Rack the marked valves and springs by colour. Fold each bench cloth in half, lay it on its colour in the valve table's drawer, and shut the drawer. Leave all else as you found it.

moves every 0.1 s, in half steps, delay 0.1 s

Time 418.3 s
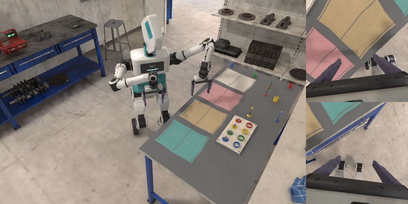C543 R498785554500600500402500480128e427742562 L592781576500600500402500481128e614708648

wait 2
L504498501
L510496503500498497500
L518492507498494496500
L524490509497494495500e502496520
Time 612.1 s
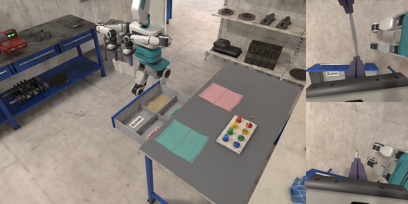C543 R407762679500600500554500584002e364709738 L444762655499600500554500584002e512693625

B560500500
B563500500
B566500501
B568500501
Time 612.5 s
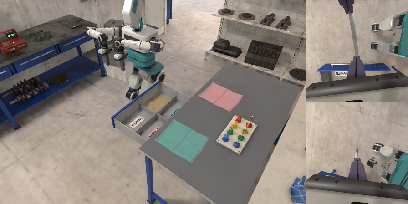C543 R389762658500600500554500584002e346709716 L426762635500600500554500584002e494693604

B569500500
B569500500
B568500500
B566500500
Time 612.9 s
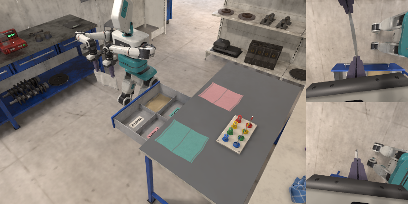C543 R369762634500600500554500584002e326709693 L406762611500600500554500584002e474693581

B563500500
B560500501
B555500501
B549500500
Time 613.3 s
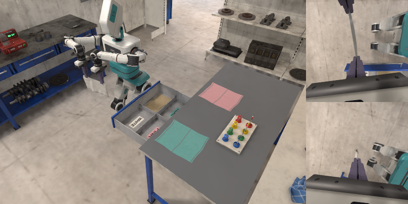C543 R353762615500600500554500584002e312709677 L390762592500600500554500584002e461693565

R499500502500500500500 B543500500
B536500500
B529500500
R500498503 B522500500
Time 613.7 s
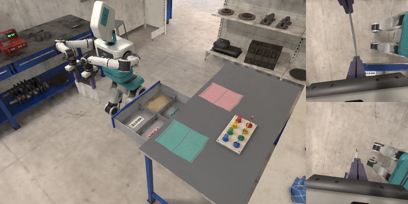C543 R340763600500600500553500585002e299709662 L377762577500600500554500584002e448693550

B514500500
hold
B501500503
B501500510
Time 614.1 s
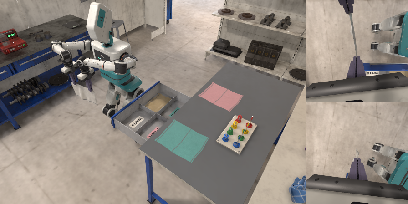C543 R336763595500600500553500585002e295709657 L373762572500600500554500584002e444693545

B503500518
B504500526
R500500500 B505500534
L503500500 B505500541
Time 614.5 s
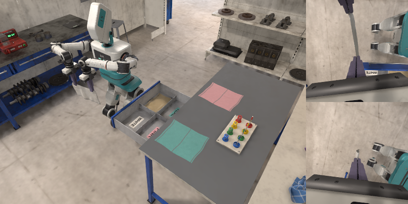C543 R340762590500600500548500588002e295709646 L378762569500600500548500588002e452693547

R501500498 L504500498 B506500547
B507500553
B508500558
B509501564
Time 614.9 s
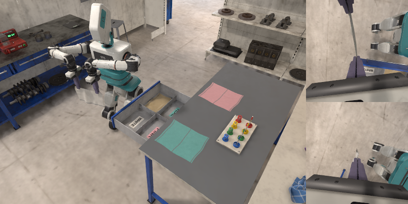C543 R351762577500600500534500594002e298709625 L392762562500600500534500594002e469693552

B510501569
B510501572
B510501575
B510501578
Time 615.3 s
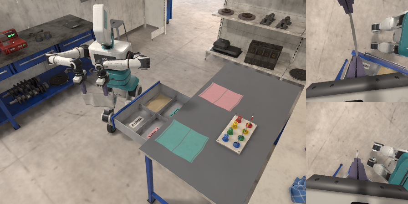C543 R366762563500600500516500599002e304709603 L409762556499600500516500599002e485693559

R500500500 B510500580
B511500582
B511501582
B511501581
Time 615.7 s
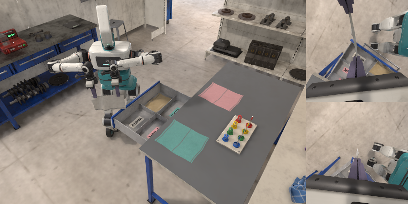C543 R393762549500600500488500599002e325709567 L436762554500600500488500599002e510693580

B511501580
B510501578
B510501575
B509500572
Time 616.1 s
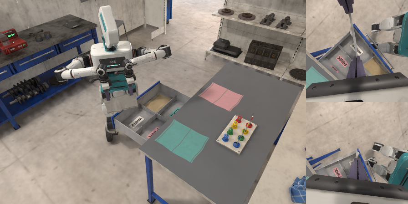C543 R416762543500600500467500594002e342709549 L457762558500600500467500595002e522693596

B509500568
B509501563
B508501558
B507500552
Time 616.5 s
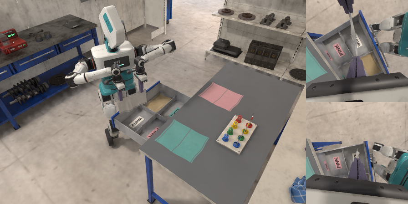C543 R441762542500600500446500584002e371709530 L478762566500600500446500584002e533693621

B506500546
B505500539
R498500499 B504500532
L500500500 B503500525
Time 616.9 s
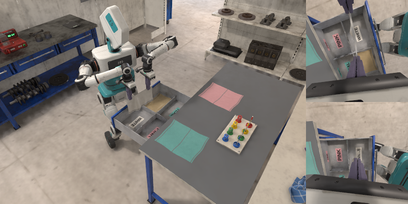C543 R456762545500600500435500576002e386709523 L489762574500600500435500576002e536693634

B502500517
R497500497 L498500499 B501500509
hold
hold
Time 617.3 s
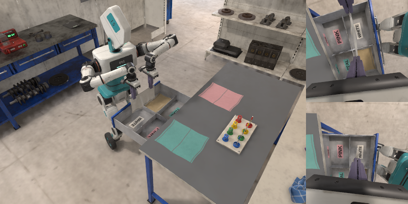C543 R460762546500600500432500573002e390709522 L492762576500600500432500573002e536693637

hold
hold
R500500500 L500500500
hold
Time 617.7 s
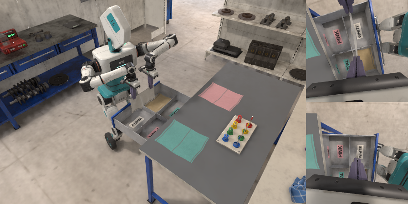C543 R460762546500600500432500573002e390709522 L492762576500600500432500573002e536693637

hold
hold
hold
hold
R493502502 L493502502
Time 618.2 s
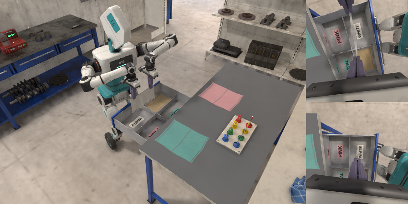C543 R460762546500600500432500573002e390709522 L492762576500600500432500573002e536693637

R485504503500498500500 L483504504500498500500
R475508502502496501500 L474508507
R469510503502496501500 L464510509502496501500
R461514504502496501500 L456514513502494501500
